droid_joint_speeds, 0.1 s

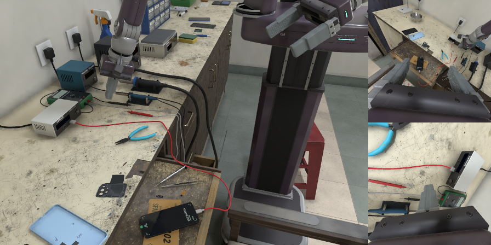R joints 58 38 44 76 78 -3 8, 300 -603 995, 15 -35 -92, 54 -75 38, 0. L joints -30 -2 37 121 -47 -37 -155, 368 -106 1241, 38 -74 -56, -87 -49 6, 94. Torso joints 905. Camera 988 -151 1437, -78 -23 -58, -27 96 -1

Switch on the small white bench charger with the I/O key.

[-0.09, 0.09, 1.36, -1.92, -0.13, -0.16, 0.57, 1.00, 0.00, 0.01, 0.00, -0.01, -0.01, 0.00, 0.01, 0.00, 0.000]
